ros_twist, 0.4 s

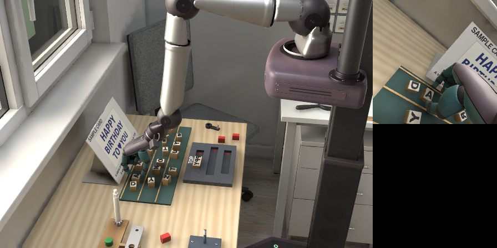R 537 177 43, 0 0 -100, 99 14 0, 19, tips 14 23 124, 15 70 125, 7 43 74, -10 41 66, -21 39 60. Base. Camera 11 1352 986, 25 -82 -51, -96 -29 0

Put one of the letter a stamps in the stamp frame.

twist: {linear: {x: 0.000, y: -0.002, z: -0.031}, angular: {x: 0.00, y: 0.00, z: 0.00}}
gripper: {position: 0.019}
thumb: {thumb_x: 0.000, thumb_y: 0.000, thumb_z: 0.000}
index: {index_x: 0.000, index_y: 0.000, index_z: 0.000}
middle: {middle_x: 0.000, middle_y: 0.000, middle_z: 0.000}
ring: {ring_x: 0.000, ring_y: 0.000, ring_z: 0.000}
little: {little_x: 0.000, little_y: 0.000, little_z: 0.000}
cmd_vel: {linear: {x: 0.000, y: 0.000}, angular: {z: 0.000}}
